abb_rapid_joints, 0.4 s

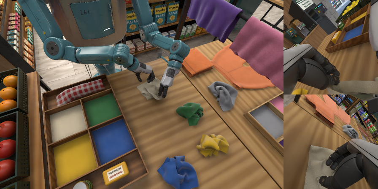R joints 59 -2 -64 71 49 -59 -11, 494 139 818, 3 3 -100, 33 94 4, 28, tips 15 25 124, 21 68 125, 4 68 125. L joints 42 6 1 77 42 -73 -46, 631 166 849, 20 -19 -96, -68 68 -27, 0, tips 15 -39 125, 23 -49 125, 3 -47 124. Torso joints 276. Base. Camera 889 -86 1379, -47 26 -85, 42 91 4
T_ROB_R: MoveAbsJ [59.2,-2.2,-64.3,71.4,49.5,-59.0,-11.2], vmax, fine, tool0;
T_ROB_R: g_MoveTo 27.6;
T_ROB_R: Set_thumb [15.4,25.4,124.0];
T_ROB_R: Set_index [21.0,67.7,124.9];
T_ROB_R: Set_middle [4.2,68.3,124.7];
T_ROB_L: MoveAbsJ [41.7,5.7,1.1,77.2,42.2,-72.6,-46.2], vmax, fine, tool0;
T_ROB_L: g_MoveTo 0.0;
T_ROB_L: Set_thumb [15.0,-38.7,124.6];
T_ROB_L: Set_index [23.2,-49.4,125.4];
T_ROB_L: Set_middle [3.5,-47.3,124.2];
Set_torso [275.6];
Set_base [0.0,0.0,0.0];

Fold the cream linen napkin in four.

T_ROB_R: MoveAbsJ [63.5,-6.6,-72.1,58.6,57.0,-49.9,-12.7], vmax, fine, tool0;
T_ROB_R: g_MoveTo 27.8;
T_ROB_R: Set_thumb [15.6,25.1,124.1];
T_ROB_R: Set_index [21.1,67.9,124.7];
T_ROB_R: Set_middle [4.0,68.8,125.4];
T_ROB_L: MoveAbsJ [41.7,5.7,1.1,77.1,42.3,-72.6,-46.3], vmax, fine, tool0;
T_ROB_L: Set_thumb [17.2,-59.0,116.5];
T_ROB_L: Set_index [19.1,-34.3,118.4];
T_ROB_L: Set_middle [4.3,-43.1,121.9];
Set_base [0.0,0.1,0.0];
